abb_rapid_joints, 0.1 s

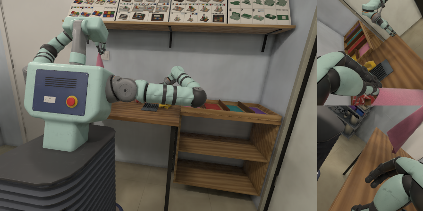R joints 10 86 22 115 163 -103 -17, 375 -323 936, -12 12 -99, 13 99 11, 43, tips 13 12 105, 18 66 105, 3 67 105. L joints 120 59 -45 88 158 -113 29, 459 78 1194, 2 1 -100, -16 99 1, 0, tips 12 -37 105, 19 -39 105, 4 -40 105. Torso joints 135. Base. Camera -560 -466 1158, 96 13 -27, 15 -99 6
T_ROB_R: MoveAbsJ [10.0,85.9,22.4,115.1,163.2,-102.7,-17.0], vmax, fine, tool0;
T_ROB_R: g_MoveTo 42.7;
T_ROB_R: Set_thumb [12.8,11.6,104.6];
T_ROB_R: Set_index [17.8,66.4,105.5];
T_ROB_R: Set_middle [3.4,67.3,105.5];
T_ROB_L: MoveAbsJ [120.2,59.2,-44.7,88.3,157.6,-113.3,28.9], vmax, fine, tool0;
T_ROB_L: g_MoveTo 0.0;
T_ROB_L: Set_thumb [11.7,-36.6,105.3];
T_ROB_L: Set_index [18.8,-39.4,104.6];
T_ROB_L: Set_middle [4.3,-39.8,105.2];
Set_torso [134.9];
Set_base [0.0,0.0,0.0];

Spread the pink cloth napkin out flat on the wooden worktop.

T_ROB_R: MoveAbsJ [12.9,85.3,18.6,113.1,164.3,-99.6,-14.1], vmax, fine, tool0;
T_ROB_R: g_MoveTo 41.7;
T_ROB_R: Set_thumb [12.7,11.9,104.6];
T_ROB_R: Set_index [17.9,66.8,105.5];
T_ROB_R: Set_middle [3.4,66.9,105.4];
T_ROB_L: MoveAbsJ [121.8,60.1,-45.8,89.8,154.2,-111.6,33.1], vmax, fine, tool0;
T_ROB_L: Set_thumb [14.9,-57.1,97.2];
T_ROB_L: Set_index [16.0,-26.9,98.4];
T_ROB_L: Set_middle [4.4,-34.1,102.4];
Set_torso [133.8];
